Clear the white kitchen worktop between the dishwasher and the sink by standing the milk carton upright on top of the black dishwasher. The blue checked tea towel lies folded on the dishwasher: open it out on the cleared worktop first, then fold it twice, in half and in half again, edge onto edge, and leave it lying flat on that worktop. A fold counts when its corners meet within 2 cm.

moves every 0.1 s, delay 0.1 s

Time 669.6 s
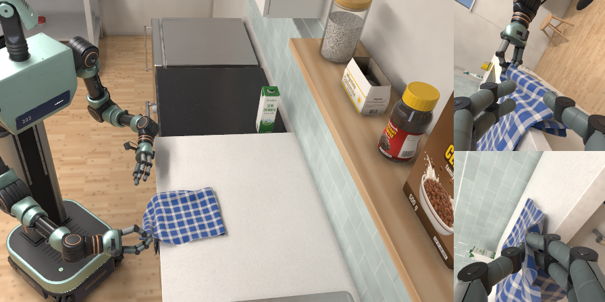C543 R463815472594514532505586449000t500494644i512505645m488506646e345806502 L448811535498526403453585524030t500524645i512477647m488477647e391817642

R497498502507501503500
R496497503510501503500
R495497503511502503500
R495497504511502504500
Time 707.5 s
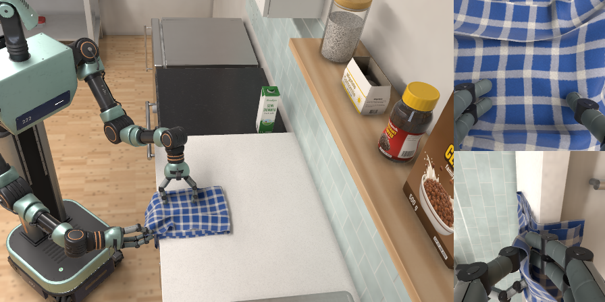C543 R462819479594514532487599493000t500492646i512504647m488503648e343809508 L485817519512590457401506486084t500551645i512450647m488450647e421797588

L499499504
L500499502500501500500
hold
hold
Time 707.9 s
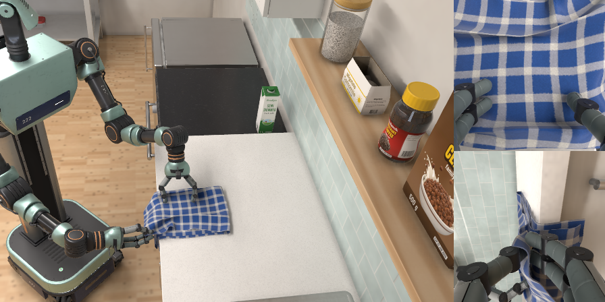C543 R462819479594514532487599493000t500492646i512504647m488503648e343809508 L485817520511590457401506489084t500551645i512450647m488450647e421798589

hold
hold
hold
hold
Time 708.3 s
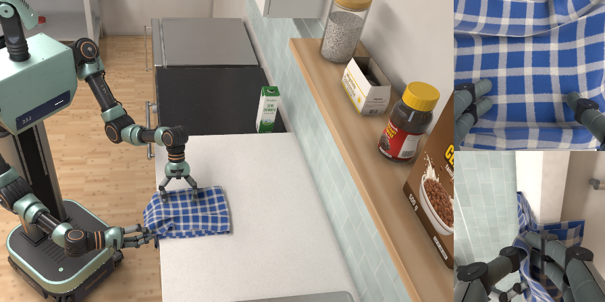C543 R463819479594514532487599493000t500492646i512504647m488503648e343809508 L485817520511590457401506489084t500551645i512450647m488450647e422798589

hold
hold
hold
L498499502
L498499503500502500500
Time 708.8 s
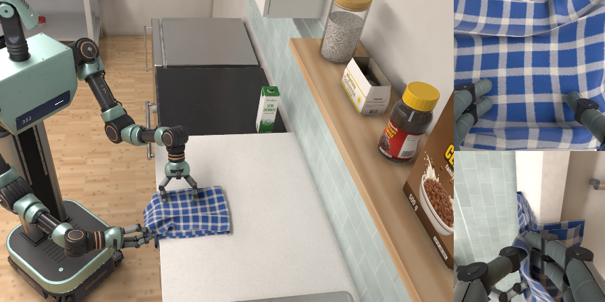C543 R463819479594514532487599493000t500492646i512504647m488503648e343809508 L485817520511590457401506489084t500551645i512450647m488450647e422798589

L499499504500503500500
L499499504500504500500
L499499504
L499500503500502500500
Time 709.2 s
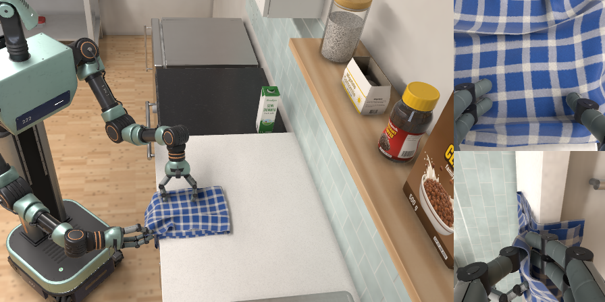C543 R462819479594514532487599493000t500492646i512504647m488503648e343809508 L485817521509590457400506493084t500551645i512450647m488450647e422798590

hold
L499501502
hold
L499501501
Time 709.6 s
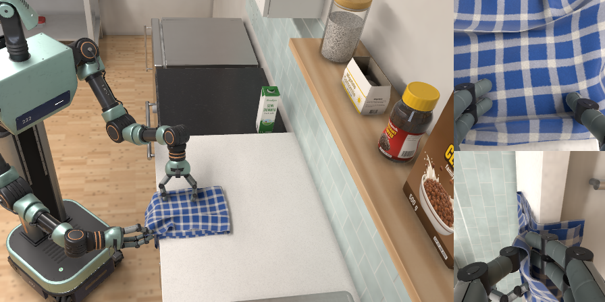C543 R462819479594514532487599493000t500492646i512504647m488503648e343809508 L485818521508590457400506494084t500551645i512450647m488450647e422798591

Lt500501500
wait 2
R499497500499500499500 Lm500501500
R498494500499500498500
R496490499498500497500
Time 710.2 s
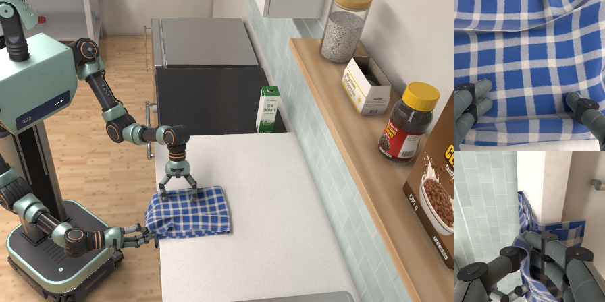C543 R462818479594514532488599492000t500492646i512504647m488503648e343809508 L485818521508590457400506494084t500551645i512450647m488450647e422798591

R495487499497500497500
R496485499497500496500
R496485499498499496500 Lt500501501
R497485500498499497500
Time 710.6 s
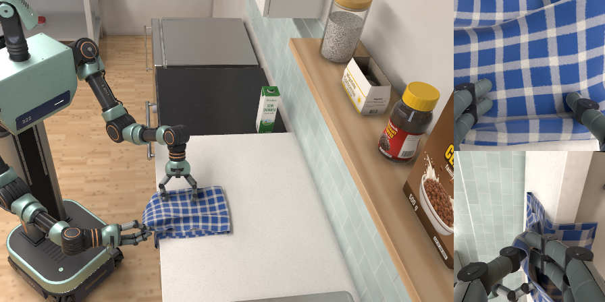C543 R461813478594510532493599488000t500492646i512503647m488503648e342809508 L485818521508590457400506494084t500551645i512450647m488450647e422798591

R498485501498500497500
R498485502498500496500
R498485502498500496500
R499485501498500497500
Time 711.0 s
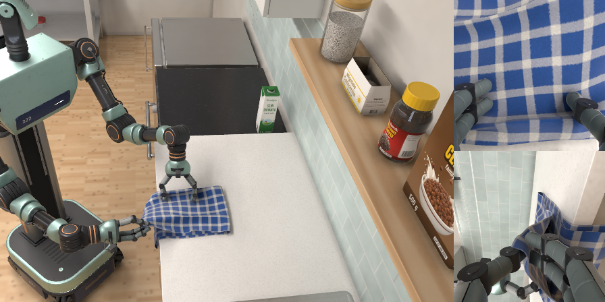C543 R460806479595506532498599485000t500492646i512504647m488503648e341809507 L485818522508590457400506494084t500551646i512450647m488450647e423798591

R499486501
R499488502499500498500 Lt500501500
R499492501499500498500 Lt500501499
R499495501 Lm500499500
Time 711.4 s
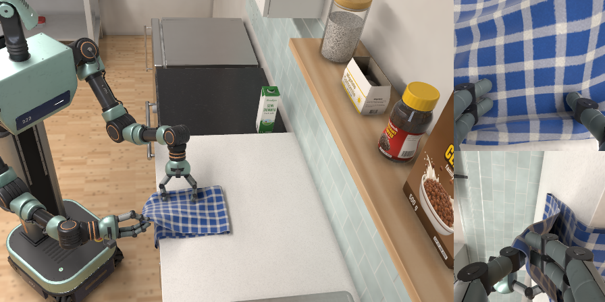C543 R460801479595504532501599483000t500492646i512504647m488503648e341810508 L485818521508590457400506494084t500551646i512450647m488450647e423798591

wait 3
R499499500
hold
R499499500
R498501500
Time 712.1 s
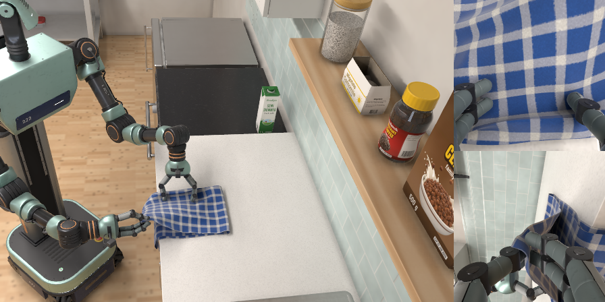C543 R460801479595504532502598483000t500492646i512504647m488503648e341810508 L485818521508590457400506494084t500552645i512450647m488450647e422798591

R497504501500500501500
R497507501501500502500 Lm500499499
R497509502501500502500
R496511502500500503500 Lt500500501
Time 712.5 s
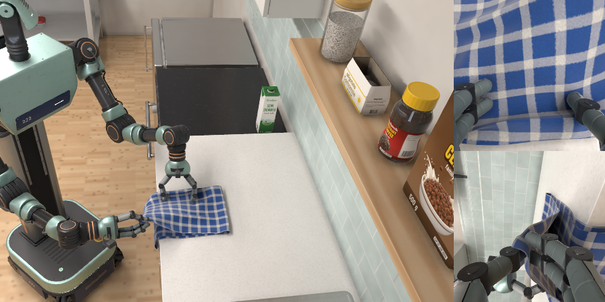C543 R460803479595505531500599483000t500492646i512504647m488503648e341810508 L485818521508590457400506494084t500552645i512450647m488450647e422798591

R496510502500500503500 Lm500499500
R497510501501500503500
R497511501502500503500
R497512501502500503500
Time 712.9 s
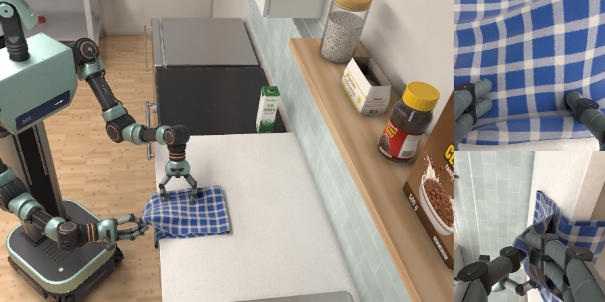C543 R458808480594509531496599484000t500492646i512503647m488503648e339810509 L485818522508590457400506494084t500551646i512450647m488449646e422798591

R497512501502500504500 Lm500501501
R497511502503500504500 Lt500500499
R498511502503501503500
R498511501504501503500
